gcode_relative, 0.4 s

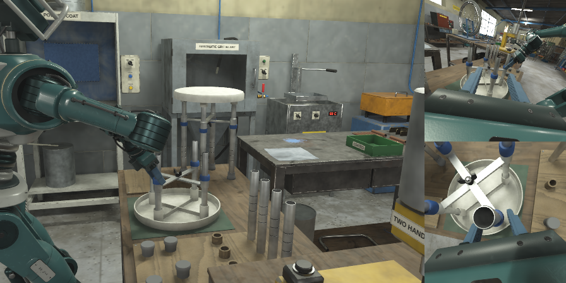R 401 -185 163, 53 -1 -85, -2 -100 0, 50. L 458 143 250, 12 -99 0, -99 -12 0, 56. Base. Camera -176 -1268 607, 58 78 -25, 81 -59 2

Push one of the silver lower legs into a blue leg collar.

T1 G91 G1 X-0.2 Y0.2 Z38.3
